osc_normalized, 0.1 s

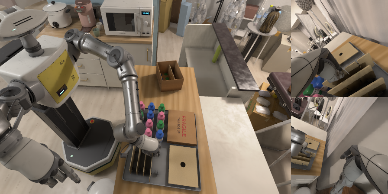R 474 -408 430, 0 0 -100, 98 -20 0, 71, tips 9 -10 133, 17 108 136, 6 47 81, -11 43 72. L 689 -180 87, 11 2 -99, -98 -17 -11, 0, tips 17 -42 134, 18 -57 136, 7 -48 73, -11 -43 66. Base. Camera 737 -447 900, -19 59 -78, 95 30 0

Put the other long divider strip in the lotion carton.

[0.000, 0.000, 0.000, 0.000, 0.000, 0.000, -0.39, 0.000, 0.000, 0.000, 0.000, 0.000, 0.000, 0.000, 0.000, 0.000, 0.000, 0.000, 0.000, 0.000, -0.001, 0.050, 0.000, 0.000, 0.000, 1.00, 0.000, 0.000, 0.000, 0.000, 0.000, 0.000, 0.000, 0.000, 0.000, 0.000, 0.000, 0.000, 0.000, 0.000, 0.000]
